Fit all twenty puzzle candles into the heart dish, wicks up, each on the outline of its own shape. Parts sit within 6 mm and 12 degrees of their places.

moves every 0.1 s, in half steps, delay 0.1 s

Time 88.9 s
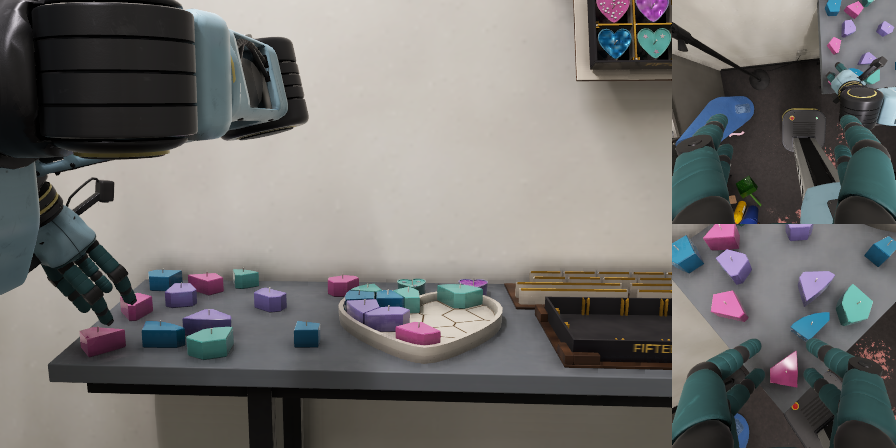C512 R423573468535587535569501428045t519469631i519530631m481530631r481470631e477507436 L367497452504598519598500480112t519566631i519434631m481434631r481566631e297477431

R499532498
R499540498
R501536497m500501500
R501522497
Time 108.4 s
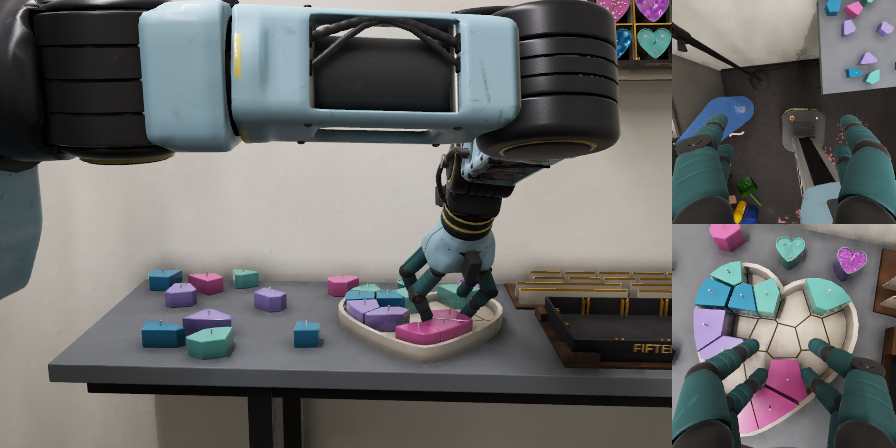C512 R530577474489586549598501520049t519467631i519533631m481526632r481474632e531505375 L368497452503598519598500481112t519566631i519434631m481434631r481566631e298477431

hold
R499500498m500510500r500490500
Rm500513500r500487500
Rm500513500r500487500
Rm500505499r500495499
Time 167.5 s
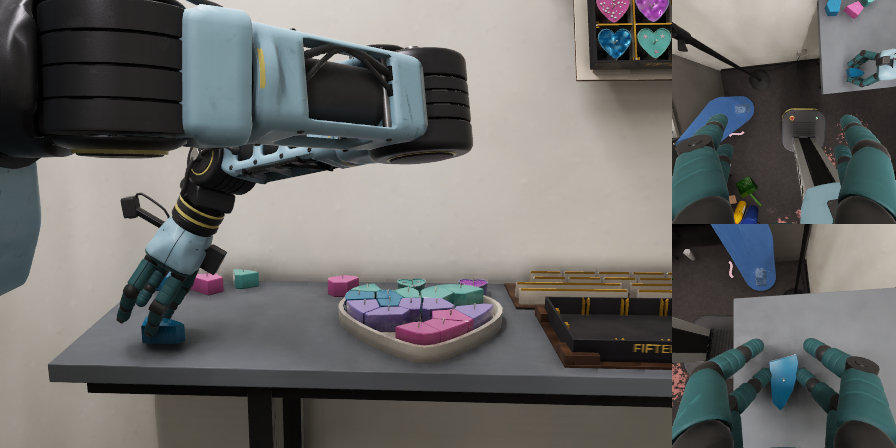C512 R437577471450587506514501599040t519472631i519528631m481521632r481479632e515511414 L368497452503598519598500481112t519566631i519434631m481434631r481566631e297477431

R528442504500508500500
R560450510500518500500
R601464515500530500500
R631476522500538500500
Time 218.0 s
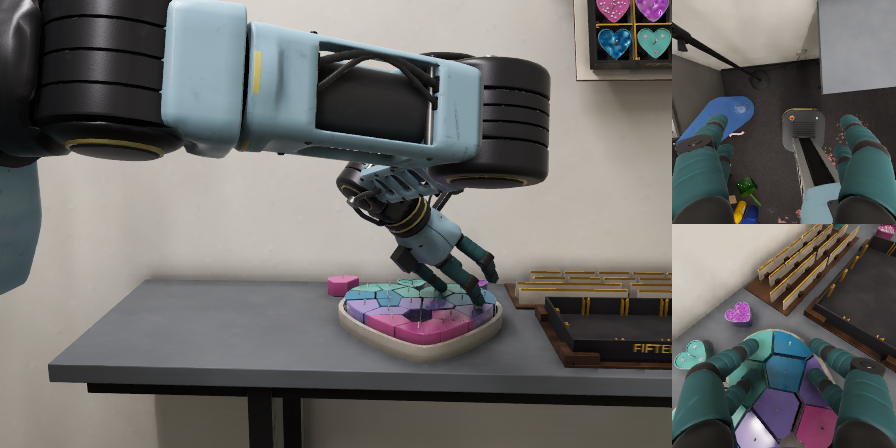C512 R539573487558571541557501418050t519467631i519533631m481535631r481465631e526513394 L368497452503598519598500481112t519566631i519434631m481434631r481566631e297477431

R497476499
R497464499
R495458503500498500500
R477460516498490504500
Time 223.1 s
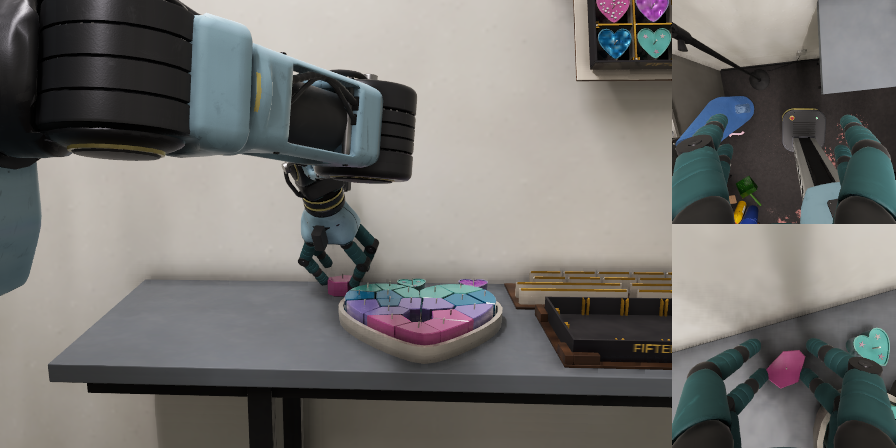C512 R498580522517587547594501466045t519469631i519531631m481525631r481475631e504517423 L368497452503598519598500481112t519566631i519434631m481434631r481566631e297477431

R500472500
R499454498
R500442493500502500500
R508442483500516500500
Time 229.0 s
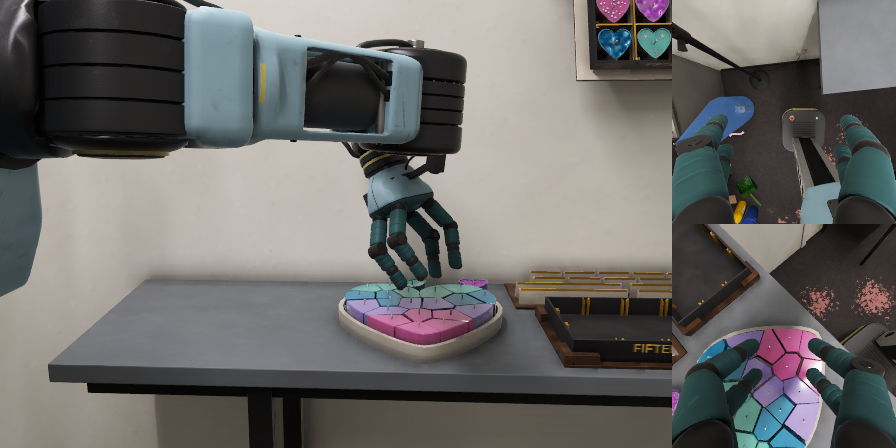C512 R525563472536587466429501429049t519467631i519533631m481533631r481467631e514508414 L368497452503598519598500480112t519566631i519434631m481434631r481566631e297477431

R557470486497422499500
R561478488497416499500
R559486489500414500500
R557490490500414500500
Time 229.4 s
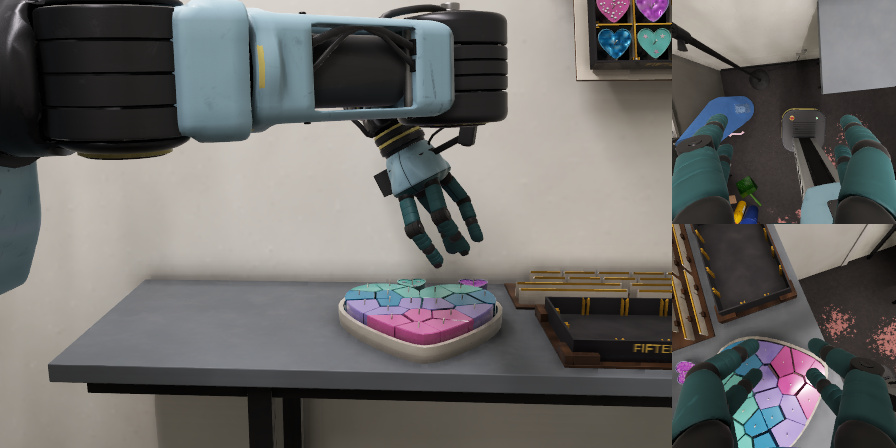C512 R534556471547587483465501406049t519467631i519533631m481533631r481467631e522502405 L368497452503598519598500480112t519566631i519434631m481434631r481566631e297477431

R557492490500414500500
R557494493500412500500
R557496493500412500500
R556496491502412499500
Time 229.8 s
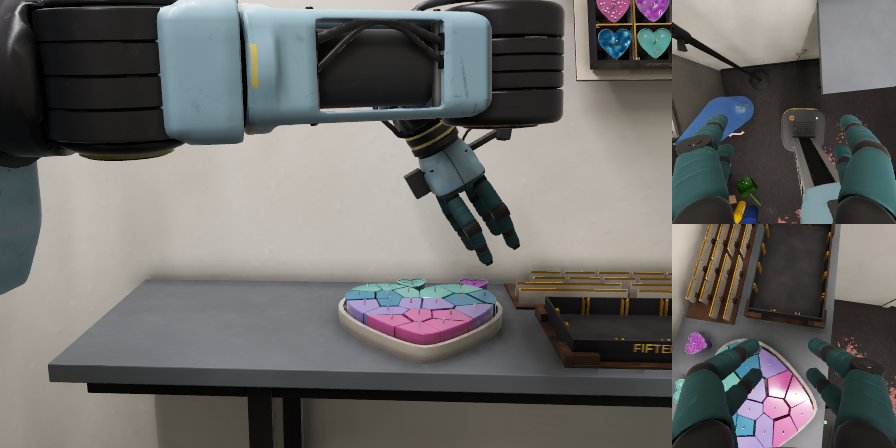C512 R544555470549587508515500401049t519467631i519533631m481533631r481467631e528502390 L368497452504598519598500480112t519566631i519434631m481434631r481566631e297477431

R556492489502412499500
R556486489503412501500
R556480489503412501500
R555478490503412501500
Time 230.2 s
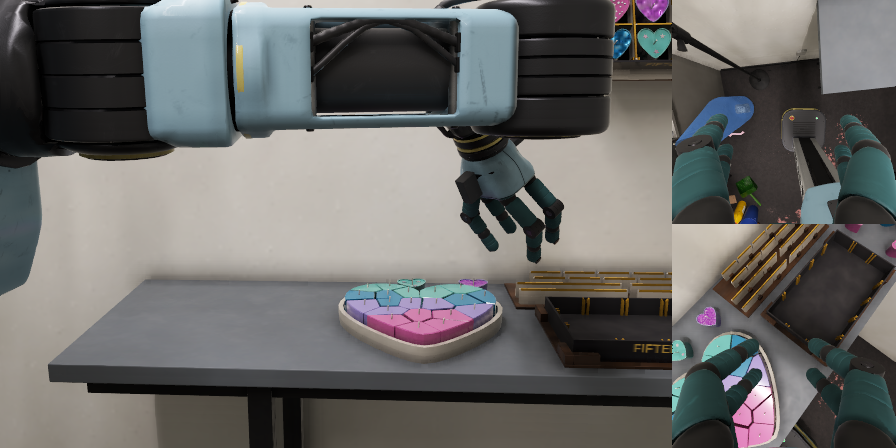C512 R552554469541587529557500418050t519467631i519533631m481533631r481467631e531502376 L368497452503598519598500480112t519566631i519434631m481434631r481566631e297477431

R552476489502416499500
R549474488502420499500
R539472490502436499500
R528474492502452499500
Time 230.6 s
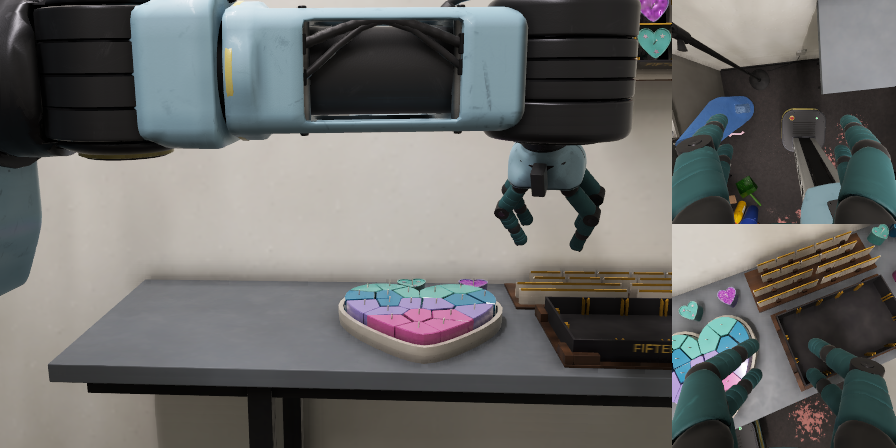C512 R562551468518587546592501461050t519467631i519533631m481533631r481467631e532502369 L368497452503598519598500480112t519566631i519434631m481434631r481566631e297477431

R513480494
R505488497500488500500
R499494498500496500500
hold
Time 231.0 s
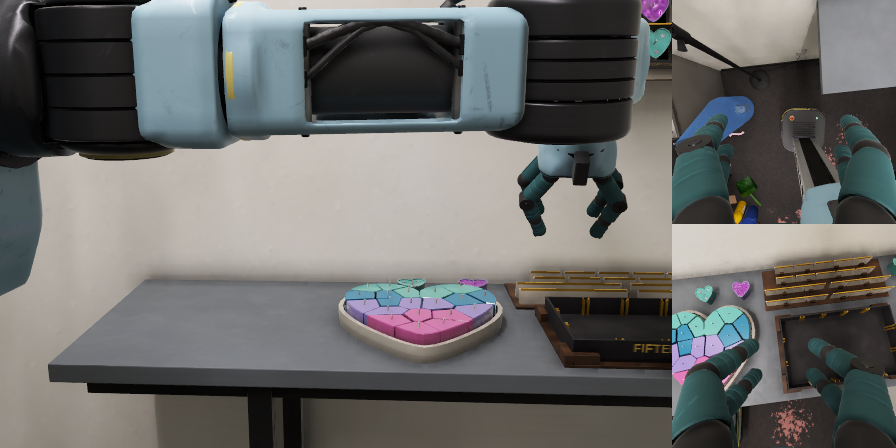C512 R566547467508587549598501481050t519467631i519533631m481533631r481467631e532502370 L368497452503598519598500481112t519566631i519434631m481434631r481566631e297477431

hold
hold
hold
hold
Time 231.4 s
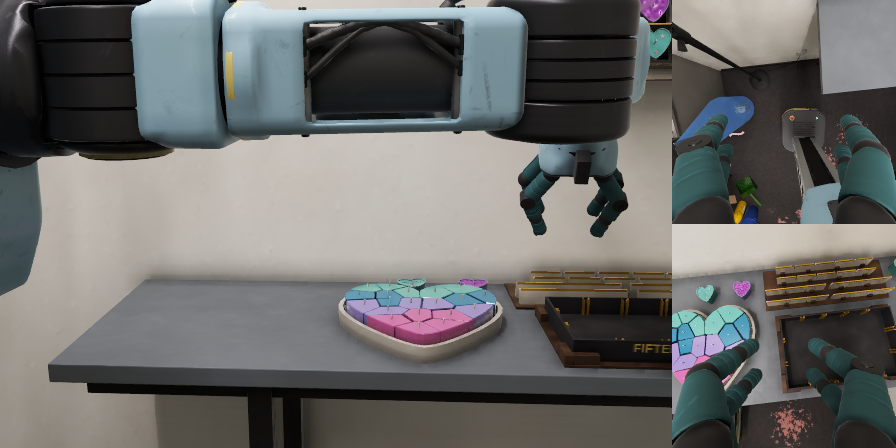C512 R566547467508587549598501482050t519467631i519533631m481533631r481467631e531502370 L368497452503598519598500481112t519566631i519434631m481434631r481566631e297477431

R496498498
hold
R496498498
hold
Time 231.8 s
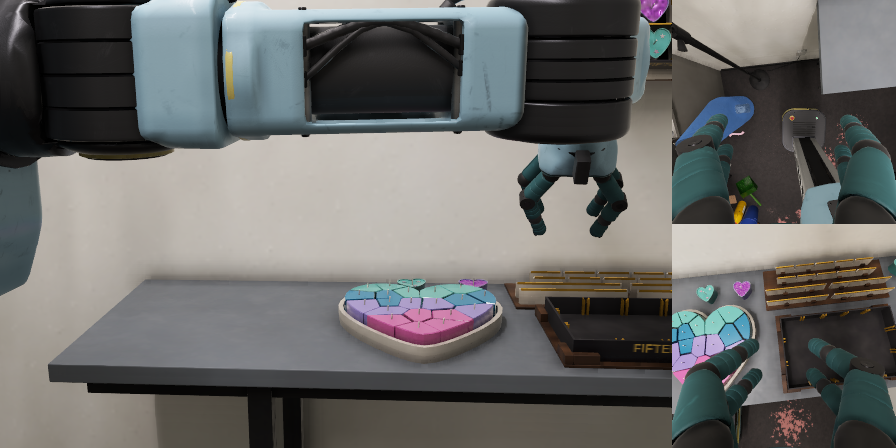C512 R566547467508587549598501482050t519467631i519533631m481533631r481467631e532502370 L368497452503598519598500481112t519566631i519434631m481434631r481566631e297477431

hold
hold
hold
hold
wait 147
done
